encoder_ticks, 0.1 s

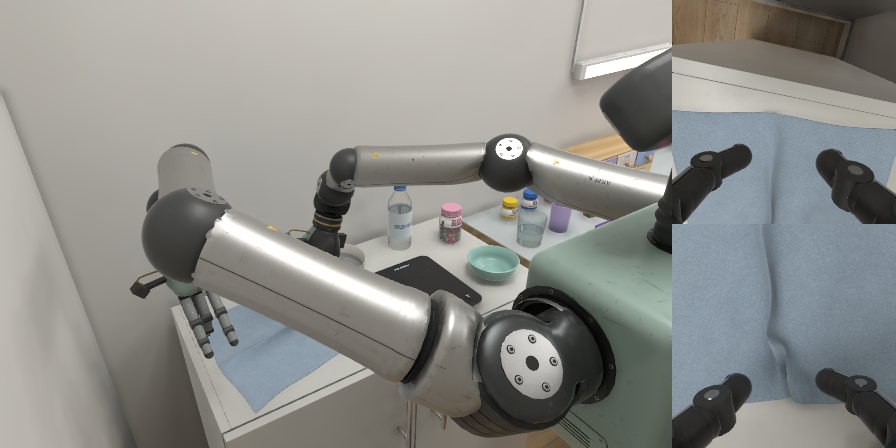R joints 103 -23 -121 35 -55 47 157, 619 212 874, -4 35 -94, 99 12 0, 40, tips 0 -30 145, 23 101 131, 0 28 147, -23 101 131. L joints 127 46 -136 75 -79 28 -61, 584 453 925, 0 0 -100, 99 13 0, 40, tips 0 30 145, 23 -100 132, 0 -28 147, -23 -100 132. Torso joints 608. Camera -175 542 1510, 78 -39 -49, -48 -88 -5
3221,1792,675,2443,1420,2583,3830,40,0,-30,145,23,101,131,0,28,147,-23,101,131,3493,2572,499,2904,1149,2370,1359,40,0,30,145,23,-100,132,0,-28,147,-23,-100,132,608

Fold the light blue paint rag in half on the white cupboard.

3220,1792,594,2491,1548,2595,3940,40,0,-30,145,23,103,128,0,28,147,-23,103,128,3493,2571,500,2904,1149,2370,1360,41,0,30,145,23,-104,128,0,-29,147,-23,-104,128,608
